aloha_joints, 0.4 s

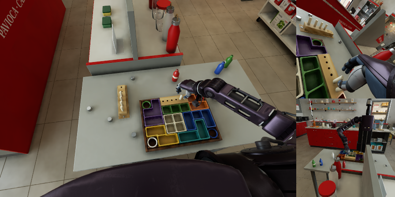R joints 11 59 -37 107 50 -38 5, 439 -236 105, 6 2 -100, 86 51 7, 26, tips 13 20 104, 20 59 105, 5 59 105, -8 34 54, -18 34 49. Torso joints 847. Base. Camera 115 -13 700, 48 -7 -88, -15 -99 0
[0.200, 1.033, -0.645, 1.861, 0.869, -0.671, 0.083, 0.33, 0.013, 0.020, 0.104, 0.020, 0.059, 0.105, 0.005, 0.059, 0.105, -0.008, 0.034, 0.054, -0.018, 0.034, 0.049, 0.847, 0.000, 0.000, 0.000]

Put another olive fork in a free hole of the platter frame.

[0.343, 0.802, -0.688, 1.938, 0.664, -0.971, 0.246, 0.33, 0.013, 0.020, 0.104, 0.020, 0.059, 0.105, 0.005, 0.059, 0.105, -0.008, 0.034, 0.055, -0.017, 0.033, 0.050, 0.847, 0.000, 0.000, 0.000]
